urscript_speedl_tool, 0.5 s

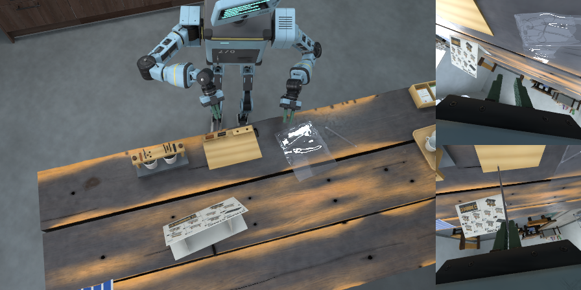R 0 1600 858, 28 72 -64, 92 0 40, 5. L 398 1826 947, -17 43 -89, 97 24 -7, 26. Base. Camera 2741, 0 92 40, 100 0 0

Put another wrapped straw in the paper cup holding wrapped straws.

speedl(in_tool([0.029, -0.243, -0.042, 0.48, -0.01, 0.48]), a=5) # right
rq_move(255) # right
speedl(in_tool([0.002, 0.166, -0.008, -0.38, 0.47, -0.38]), a=5) # left
rq_move(195) # left
set_base([0.000, 0.000, 0.000])
